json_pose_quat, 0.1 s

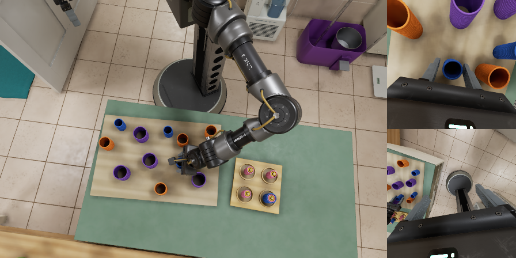R 454 60 427, 0 0 -100, 0 -100 0, 110. L 317 589 45, 34 -19 -92, -48 -88 0, 54. Camera 363 748 1101, -14 -25 -96, -91 41 3
{"right": {"position": [0.454, 0.060, 0.427], "rotation": [0.000, 1.000, 0.000, -0.001], "gripper": 0.110}, "left": {"position": [0.317, 0.589, 0.045], "rotation": [0.050, 0.950, -0.242, 0.191], "gripper": 0.054}}

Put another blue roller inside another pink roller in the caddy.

{"right": {"position": [0.453, 0.060, 0.428]}, "left": {"position": [0.317, 0.589, 0.046], "rotation": [0.049, 0.950, -0.242, 0.193], "gripper": 0.055}}
